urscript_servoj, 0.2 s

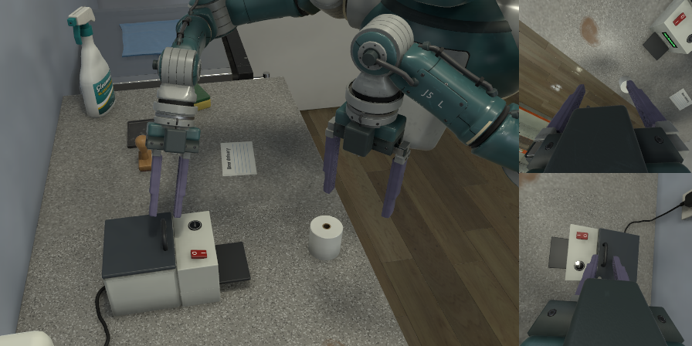R joints 32 70 -37 110 67 -62 -16, 402 -284 1064, 48 18 -86, 68 -69 24, 27. L joints 79 5 -64 97 81 -115 87, 295 -2 1156, 0 0 -100, 0 -100 0, 80. Torso joints 711. Camera 838 197 1647, -64 -44 -63, -56 83 0
servoj([0.5529, 1.2175, -0.6499, 1.9139, 1.1638, -1.0749, -0.2805]) # right
rq_move(168) # right
servoj([1.3712, 0.0923, -1.1248, 1.6872, 1.4053, -2.0116, 1.5123]) # left
rq_move(0) # left
set_torso([0.711])

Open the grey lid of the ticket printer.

servoj([0.5571, 1.1720, -0.6678, 1.8775, 1.1214, -1.0690, -0.2874]) # right
rq_move(177) # right
